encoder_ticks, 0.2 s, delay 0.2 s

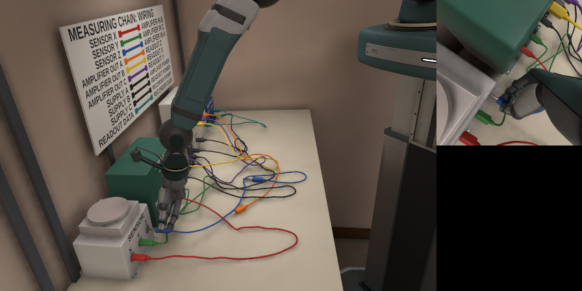R joints 17 81 70 20 115, 653 -152 48, 52 41 -75, -44 -62 -65, 8, tips 14 35 124, 23 58 126, 6 58 125. Torso joints 849. Base. Camera 751 503 567, -34 -83 -44, -91 41 -9
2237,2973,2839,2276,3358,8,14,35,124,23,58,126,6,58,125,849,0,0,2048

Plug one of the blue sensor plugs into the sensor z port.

2241,2994,2780,2315,3360,0,19,66,110,21,39,118,5,43,117,849,0,0,2048
